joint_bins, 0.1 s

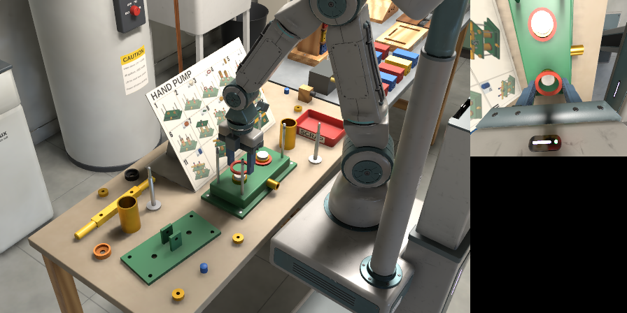R joints -26 11 -14 138 4 31 96, 372 71 98, 0 -1 -100, -100 -4 0, 53. Torso joints 506. Base. Camera -292 920 965, 49 -62 -61, -78 -63 0

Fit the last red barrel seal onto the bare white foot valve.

128 129 128 128 128 127 128 118 128 128 128 128
